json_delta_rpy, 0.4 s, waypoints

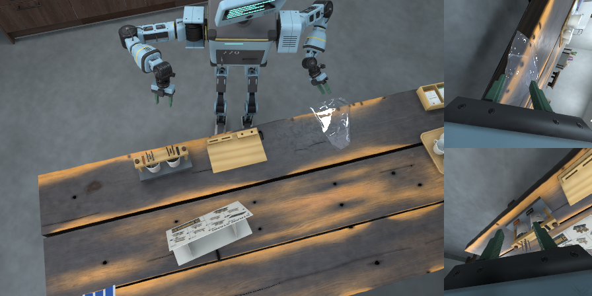R 405 -401 1069, 32 -8 -94, 26 97 0, 61. L 174 535 827, 58 56 -58, 45 37 81, 50. Base. Camera 1390 -88 2741, -40 0 -92, -1 100 0

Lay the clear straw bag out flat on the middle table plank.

{"right": {"position": {"x": 0.3, "y": 0.3, "z": -0.5}}, "left": {"position": {"x": -10.4, "y": 1.0, "z": -19.2}, "rotation": {"roll": 6.9, "pitch": 0.4, "yaw": -7.0}}}
